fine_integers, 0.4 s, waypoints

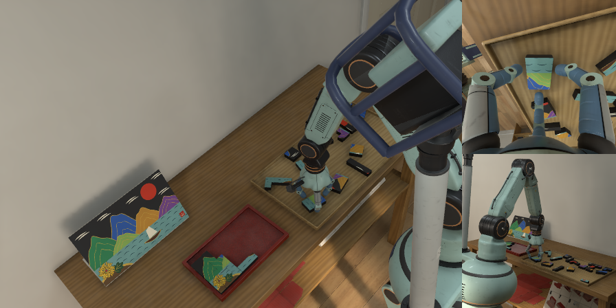R 343 50 32, 0 0 -100, 73 -68 0, 62, tips 0 -39 147, 33 19 147, -34 20 147. Base. Camera -226 748 1221, 56 -40 -73, -69 -71 -13
34301,5043,3164,-28763,-12597,72,6170,0,-3904,14702,3321,1942,14710,-3378,1960,14674,0,0,0

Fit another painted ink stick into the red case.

34288,4951,2250,-28769,-12588,55,6147,0,-3912,14700,3326,1954,14704,-3387,1961,14667,9,15,4
